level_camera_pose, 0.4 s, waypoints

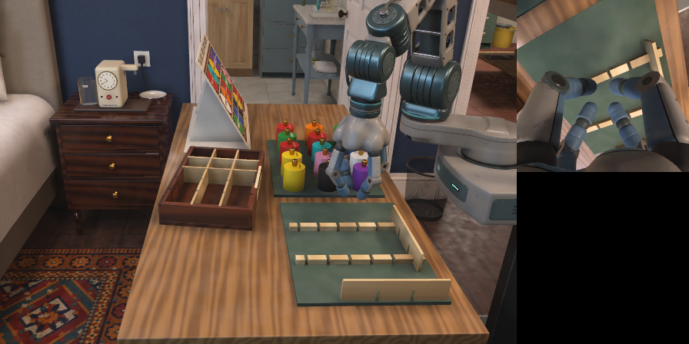R 212 476 942, 0 100 0, 38 0 -92, 30, tips 0 -24 157, 24 0 157, 0 24 157, -25 0 157. Base. Camera 585, 1 43 90, 100 -2 0
R553619485500600500538500408030t500500500i500500500m500500500r500500500 B500500500

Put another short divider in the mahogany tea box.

R576621471500600500572500431030r500500499
